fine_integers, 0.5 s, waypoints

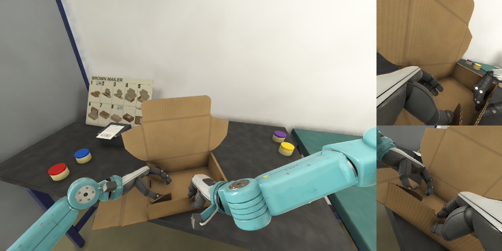R 459 -53 868, 8 27 -96, 98 14 12, 0, tips 16 41 124, 20 53 125, 6 53 125. L 515 34 871, -22 -82 -53, -96 28 -3, 45, tips 15 -17 124, 21 -77 126, 4 -78 125. Base. Head -6 31. Camera 189 -10 1307, 85 -9 -52, -11 -99 0
45933,-5320,86781,-19512,-22786,-3933,0,1556,4128,12353,2001,5288,12485,559,5278,12508,51469,3433,87120,13295,-17902,7696,4533,1513,-1730,12442,2119,-7728,12567,383,-7798,12513,0,0,0,-1071,5478

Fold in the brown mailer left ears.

45830,-5378,86191,-19511,-22748,-3808,0,1721,6937,10949,1986,3422,11523,513,4190,11930,51633,4078,87156,13497,-17845,7901,4621,1521,-1575,12438,2144,-7774,12592,386,-7815,12515,-2,1,0,-1071,5468
